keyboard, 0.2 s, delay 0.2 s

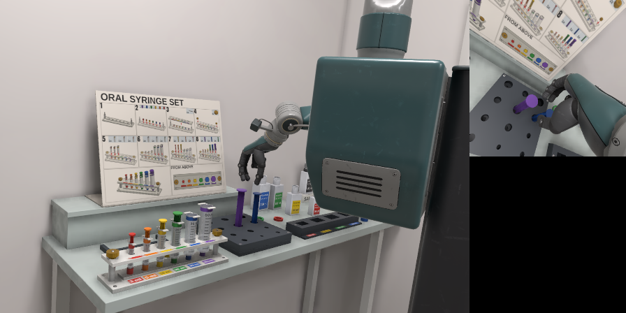R 72 232 1149, -1 100 1, -63 -2 77, 35, tips 15 22 124, 24 72 126, 6 72 125, -10 40 66, -21 39 60. Base. Camera 411, 1 15 99, 100 -10 0

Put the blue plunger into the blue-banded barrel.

> d5 f12 w7 x1
